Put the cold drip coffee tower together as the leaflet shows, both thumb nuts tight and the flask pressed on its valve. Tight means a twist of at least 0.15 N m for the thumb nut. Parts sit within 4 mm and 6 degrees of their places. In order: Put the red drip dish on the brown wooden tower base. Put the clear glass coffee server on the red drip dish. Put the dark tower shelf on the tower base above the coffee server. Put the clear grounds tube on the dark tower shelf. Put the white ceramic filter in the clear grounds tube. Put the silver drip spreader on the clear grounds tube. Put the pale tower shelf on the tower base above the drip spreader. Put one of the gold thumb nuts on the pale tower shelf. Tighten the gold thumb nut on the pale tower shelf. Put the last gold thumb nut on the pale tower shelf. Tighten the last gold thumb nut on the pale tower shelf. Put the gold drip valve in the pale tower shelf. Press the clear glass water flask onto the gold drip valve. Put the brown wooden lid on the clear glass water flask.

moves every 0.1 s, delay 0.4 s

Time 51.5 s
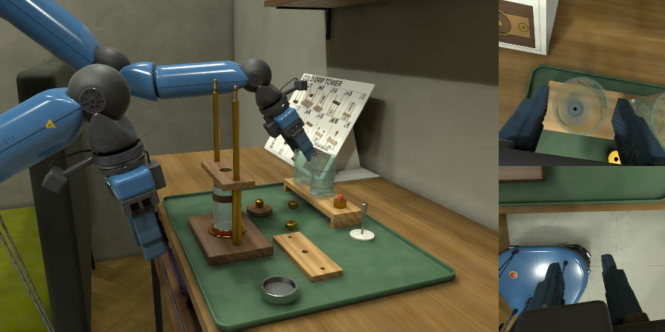C517 R464576389518598511549500413041e378547379 L534571500554582520535500406065e423516484

L500500500500500500460
L500500500500500500460
L500499500500500500460
hold
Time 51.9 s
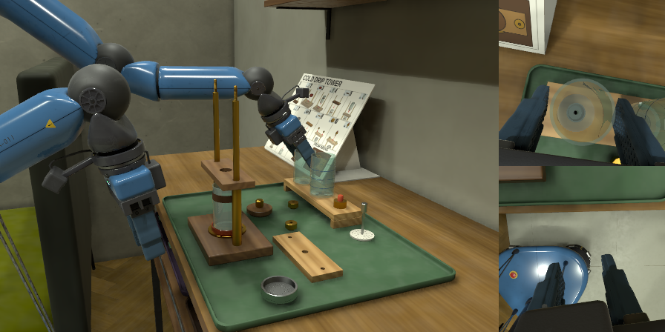C517 R464576390518598511549500413041e378547379 L535573501554582520535500406065e424515484

hold
L500500500500500500460
L500500500500500500490
L500500500500500500490
L500500500500500500490
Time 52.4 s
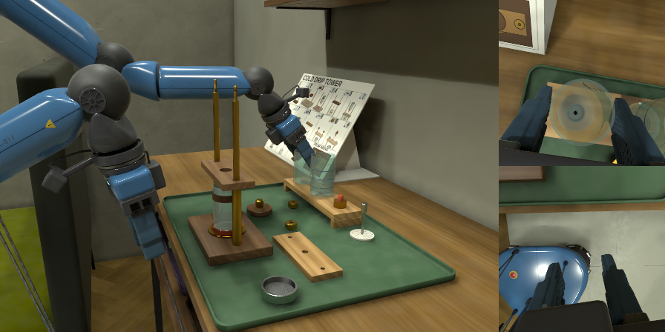C517 R464576390518598511549500413041e378547379 L535573501554582520535500406054e424515484

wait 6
L500501500
hold
hold
L500492500
L500483500
L501475500
L500472499
L498465499500499501500
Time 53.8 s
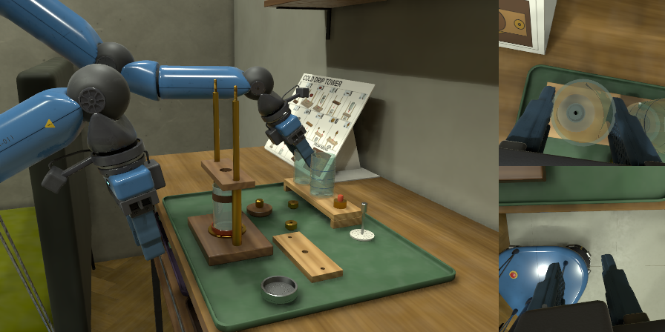C517 R464576390518598511549500413041e378547379 L535572501554582520535499406054e424515484

L497459498
L497456491499499501500
L497455483499498501500
L499458474
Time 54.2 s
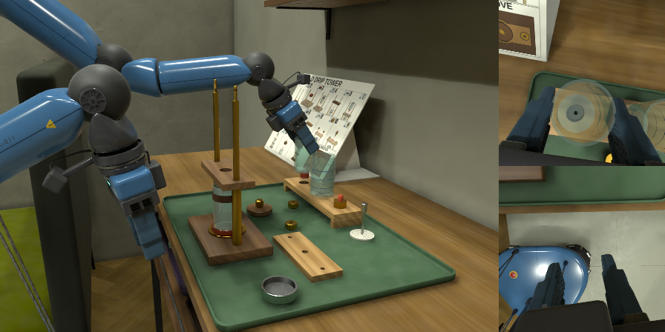C517 R464576390518598511549500413041e378547379 L534560500553582520535500407054e424516484

L502463466501500500500
L503467461501500499500
L501471458500500499500
L497475456500501499500
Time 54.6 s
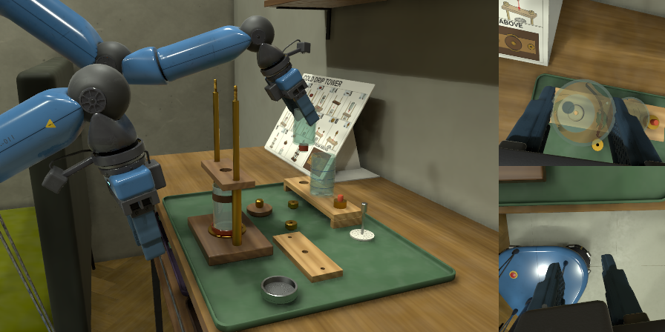C517 R464576390518598511549500413041e378547379 L533541493552583520537499407054e426513481

L493479455500501499500
L486483455501501499500
L478488456501501499500
L470494461
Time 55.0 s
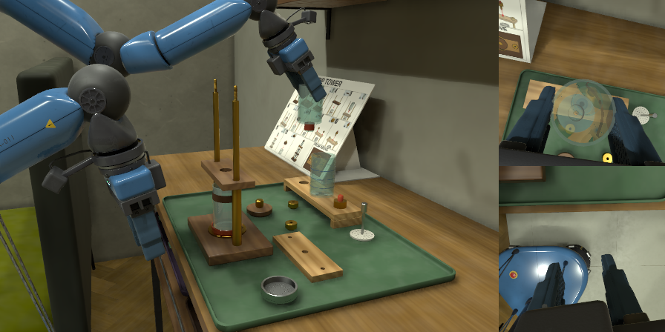C517 R464576389518598511549500413041e378547379 L534529477553582521537499407054e429508472

L465499466
L461504470
L459508474
L457512477
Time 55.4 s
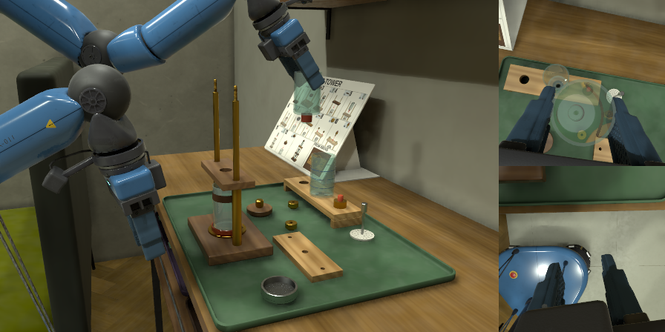C517 R464576389518598511549500413041e378547379 L525522456555581521535500407054e424512462

L457516480
L459521483500501501500
L464523486
L476523491499500501500
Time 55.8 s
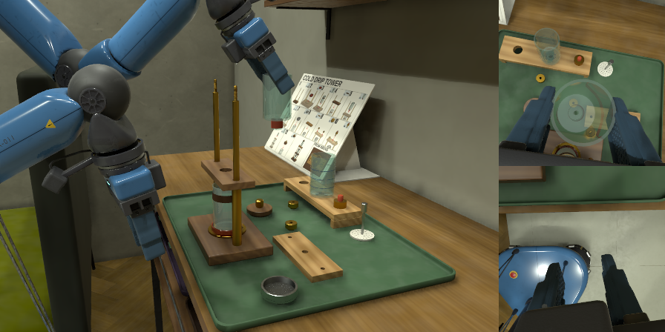C517 R464576389518598511549500413041e378547379 L509524444555581521535500407054e413522456

L487520496
L494512499
hold
L500500500
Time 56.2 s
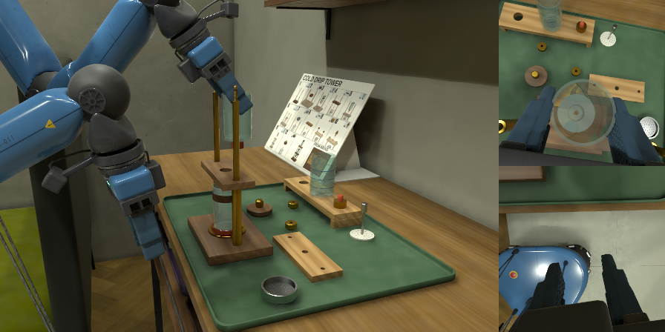C517 R464576389518598511549500413041e378547379 L492535436555581520535499406054e401531456

hold
L500500500
L500502500
L500504501
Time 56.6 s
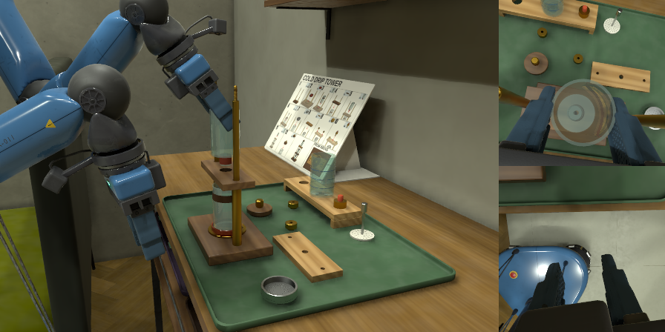C517 R464576390518598511549500413041e378547379 L490538436554582519535499406054e399533456

L500504501
L500504501
L499504500
L499504500
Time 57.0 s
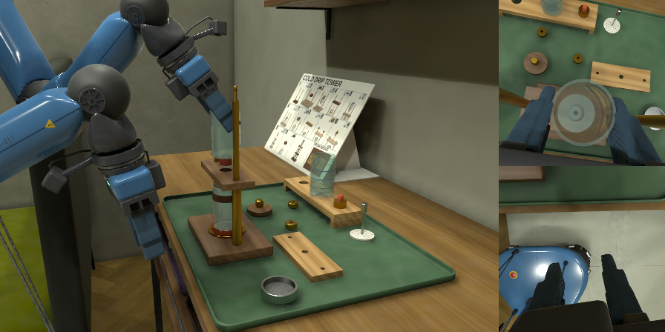C517 R464576389518598511549500413041e378547379 L491539436554582519535499406054e399533457

L500505500
L500505500
L500504500
L499504500
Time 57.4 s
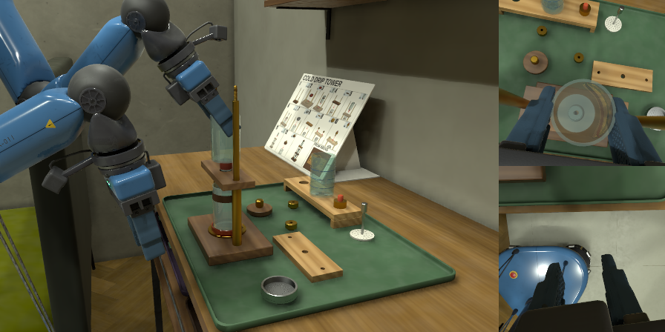C517 R464576389518598511549500413041e378547379 L490541436554582519535499406054e398533457

L499504500
L500504499
L500504499
L500504500
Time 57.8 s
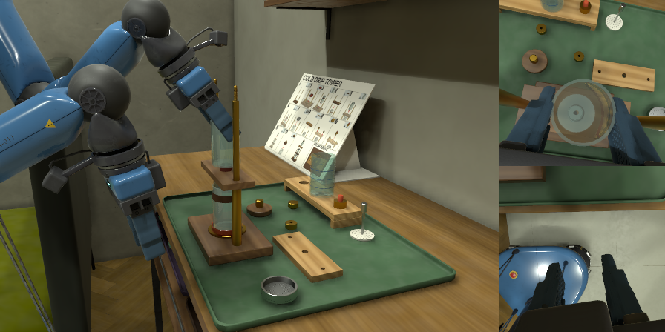C517 R464576389518598511549500413041e378547379 L490544436554582519535499406054e397534458

hold
hold
L500500500500500500514
L500500500500500500510
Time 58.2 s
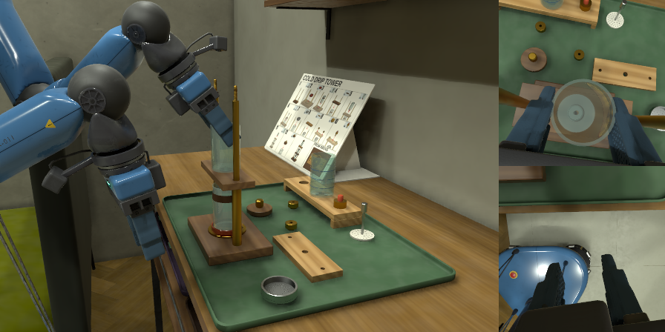C517 R464576389518598511549500413041e378547379 L491545436554582519535499406054e396535458

hold
hold
L499499500
L497490499
L494480498
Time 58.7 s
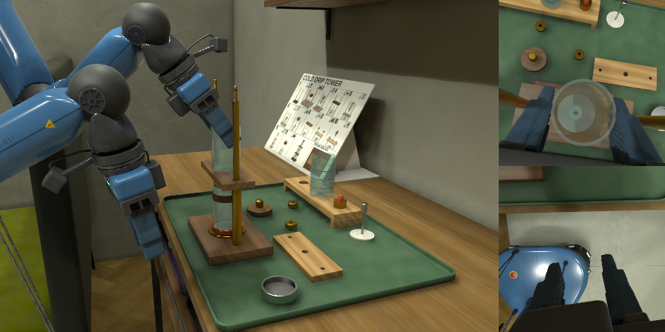C517 R464576389518598511549500413041e378547379 L491545436554582519535499406068e396535458

L492473497
L490471497
L486477496
L483485495
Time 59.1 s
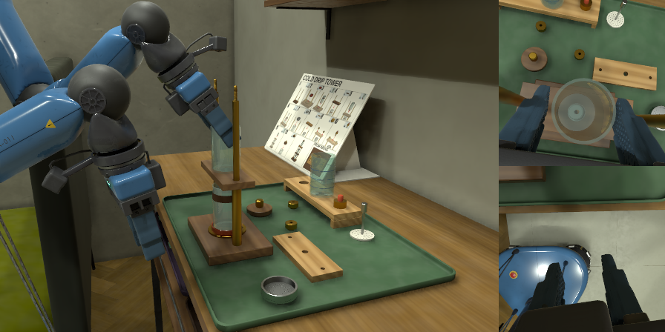C517 R464576390518598511549500413041e378547379 L490542436554582519535499406064e397534457

L481494500501500499500
L481500509502499497500
L479507521502499496500
L477512532501499496500
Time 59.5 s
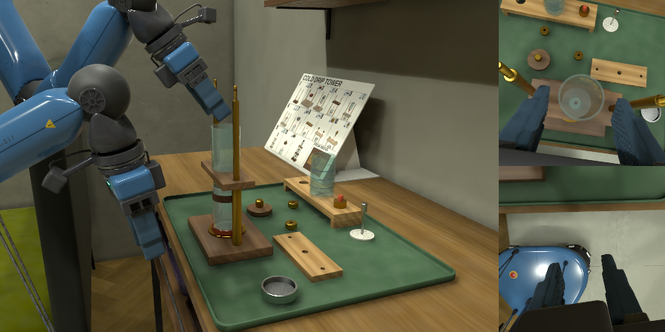C517 R464576389518598511549500413041e378547379 L484532434554582519535499406064e398533455

L476515540501499497500
L476516543501499498472
L476517545501498498500
L477516546501497498500
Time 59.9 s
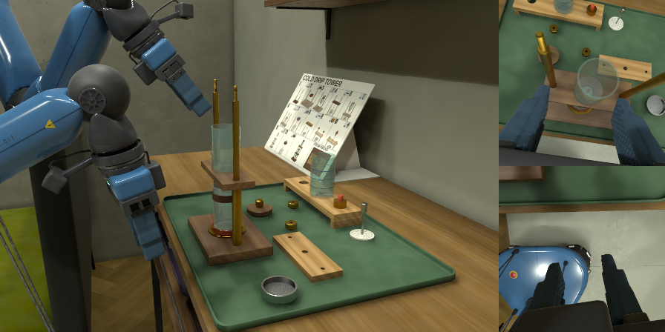C517 R464576389518598511549500413041e378547379 L474534442558578522536499407064e387540461

L478515545501496499500
L479516544501496499500
L479516545501495500500
L478515546500493501500
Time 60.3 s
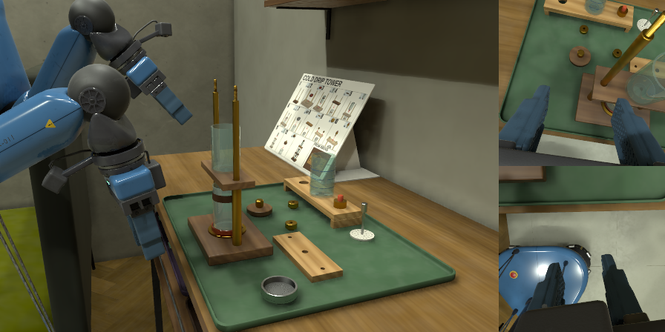C517 R464576390518598511549500413041e378547379 L463541462561576524538499407050e370546473

L478515546500491501500
L478515546500489502500
L477513547498487504500
L476513548497485505500
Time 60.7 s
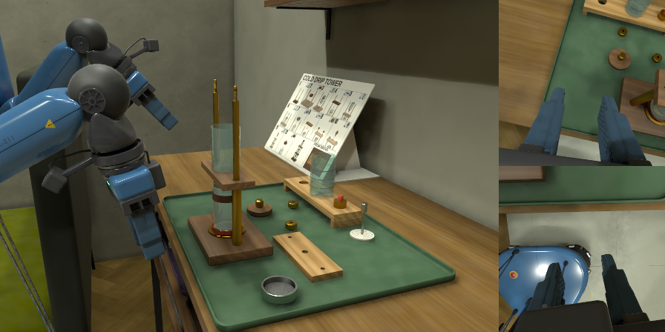C517 R464576390518598511549500413041e378547379 L453548482558576529545499411036e354548480

L476513547496485506500
L476513546495485508500
L476513544493487509500
L478513540492489508500
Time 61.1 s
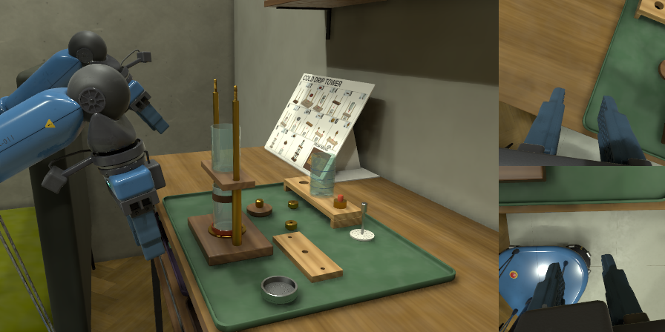C517 R464576389518598511549500413041e378547379 L442554503548580536561499421036e345548480

L482511532494492507500
L488507522495495505500
L494503511497497503500
L498501503
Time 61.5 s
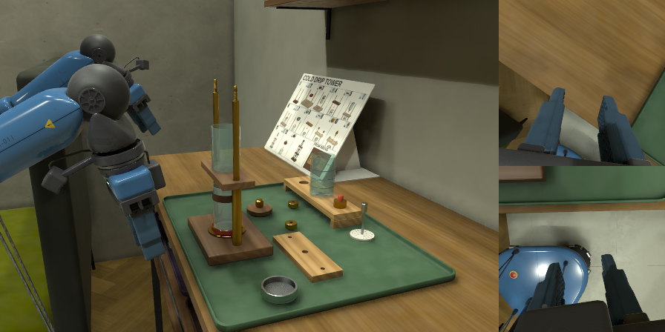C517 R464576389518598511549500413041e378547379 L433559521533587536574499433036e348548478

hold
hold
hold
hold
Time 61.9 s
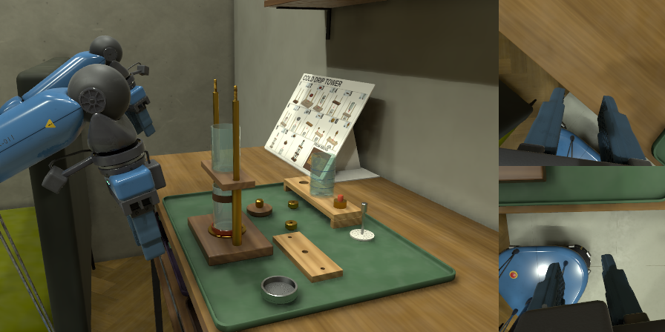C517 R464576390518598511549500413041e378547379 L428562529525591532579499438036e351548479

B503494500
B509484500
B516473500
B522463500
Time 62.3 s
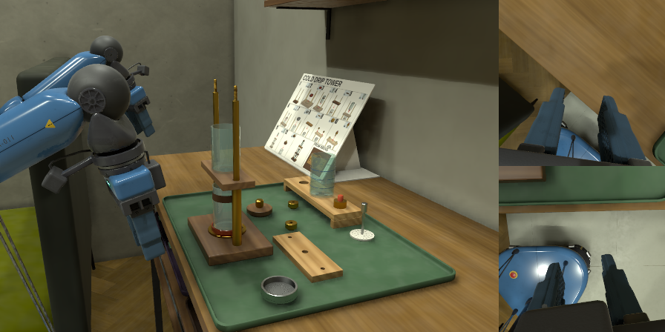C517 R464576389518598511549500413041e378547379 L428562528525591532579500438036e351548479

B527455500
B529450500
B530448500
B530448500
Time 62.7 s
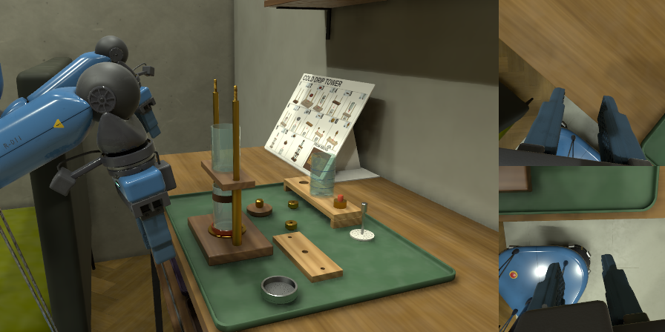C517 R473575382519598510549500413041e388547370 L437562521526591532579499438036e361548471

B529451500
B526456500
B522463500
B517472500
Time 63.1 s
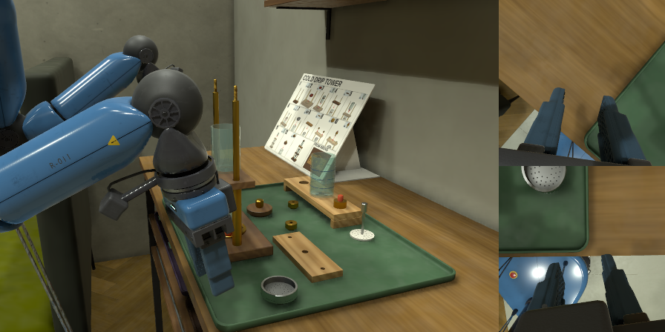C517 R494576364518598511549500413041e409547354 L459562503525591532579500438036e382548454

B510483500
hold
hold
hold
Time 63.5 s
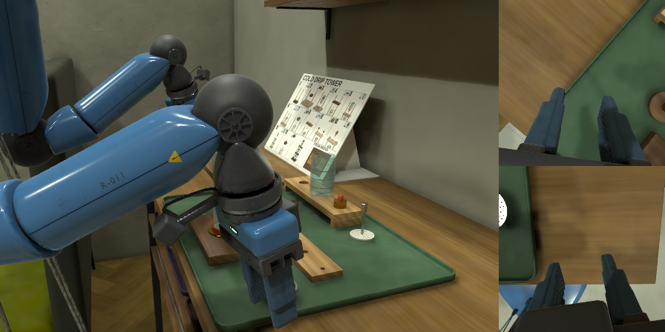C517 R510576352518598511549501413041e424547341 L475562491525591532579500438036e397548442

hold
hold
hold
hold
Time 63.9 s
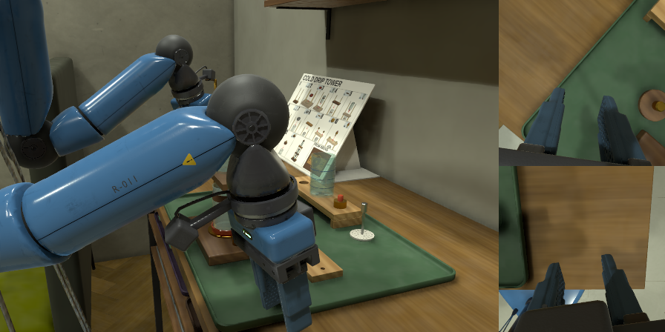C517 R510575352519598510549500413041e425547340 L474562491526591532579500438036e398548441

hold
hold
R504498510
R511497519
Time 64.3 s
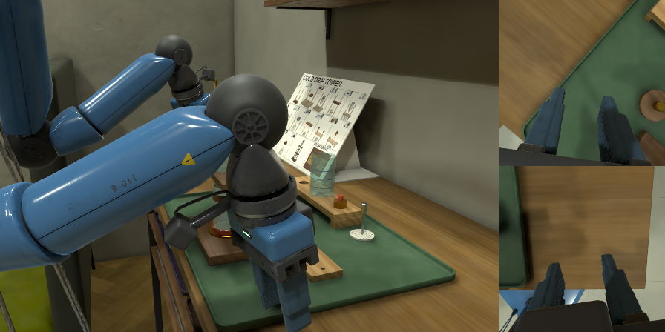C517 R511576351518598511549500413041e426547340 L476562490525591532579500438036e398548441

R517496527500499499500
R520495534501499499500
R522493540501499499500
R522492542501498500500
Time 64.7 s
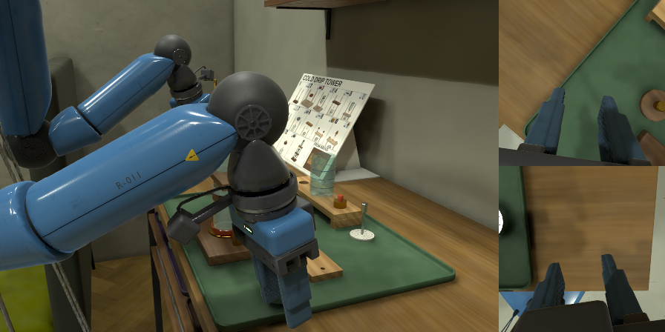C517 R514575357519598510549500413041e429548340 L475562490525591532579500438036e398548441

R522491542501498500500
R523491543501498499500
R523492543500498499500
R523492542500498500500
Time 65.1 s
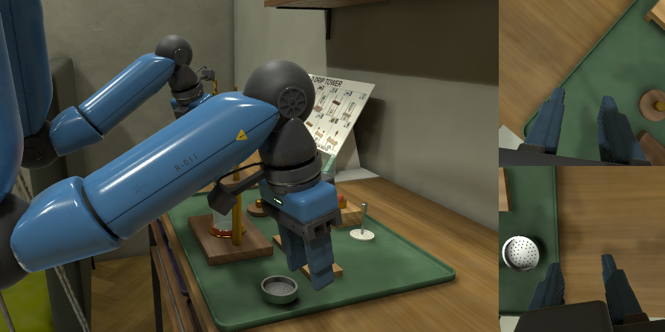C517 R522572373519597511551500414041e442548342 L475562490525591532579500438036e398548441

R523490541500497501500
R523489541500497501500
R522490542500496501500
R521490542499495502500
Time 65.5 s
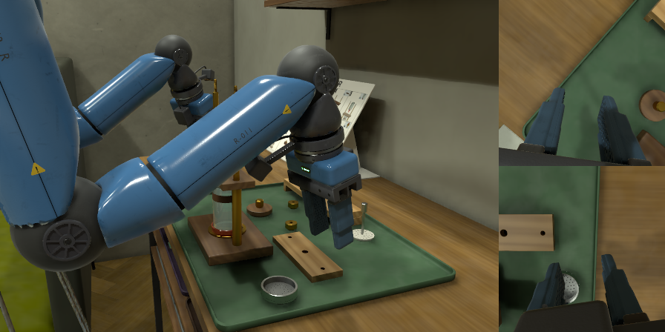C517 R532569392519597512553500415041e457546351 L475562490525591532579500438036e398548441

R522489541498495503500
R522489541498494504500
R520492542497492504500
R519497541496491505500
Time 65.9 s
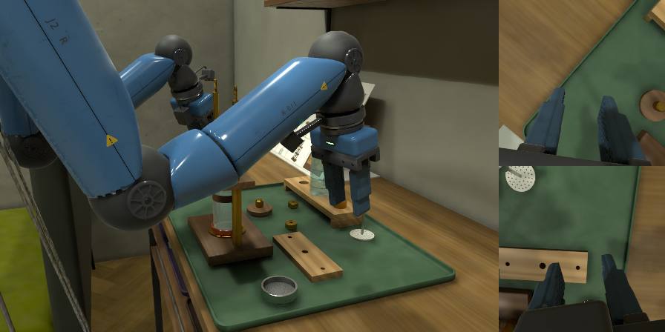C517 R543564413515598511559500419041e472539363 L475562490525591532579500438036e398548441

R516504539495491505500
R514511534495491505500
R509516522496491504500
R504517511497493503500
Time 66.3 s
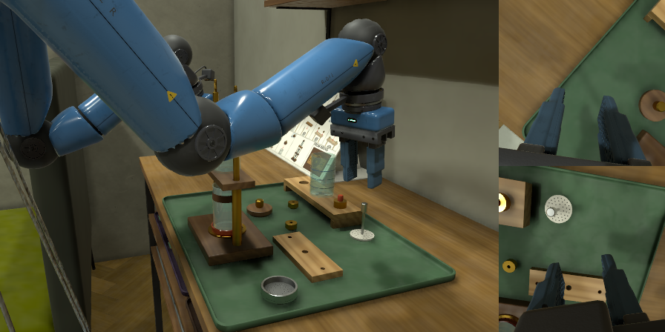C517 R552562432506600506568500427041e486526378 L475562490525591532579500438036e398548441

R501512504
R500503500500499500500
R500500499
hold
